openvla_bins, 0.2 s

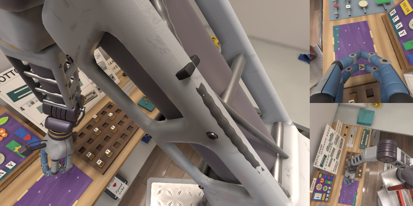R -331 215 483, -38 84 38, -75 -52 40, 0, tips 18 -6 147, 18 7 147, -18 14 146, -18 -13 147. Base. Head 2 52. Camera 578, 0 -61 -79

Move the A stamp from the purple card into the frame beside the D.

140 107 122 128 128 128 0 128 137 123 128 115 120 128 115 121 128 140 121 128 128 128 128 128
